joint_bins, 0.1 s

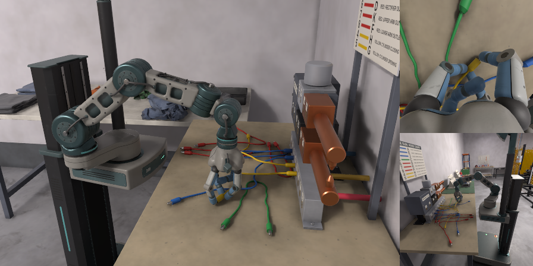R joints 106 -116 44 71 4 65 -147, 487 -90 26, -2 -3 -100, -90 44 0, 4, tips 0 -10 157, 50 0 158, 0 13 157, 23 0 98. Torso joints 555. Base. Camera 758 -962 601, -35 86 -38, 93 36 -2

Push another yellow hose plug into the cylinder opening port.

120 129 129 127 144 133 121 0 128 128 128 128 128 128 128 128 128 128 128 128 128 128 128 128
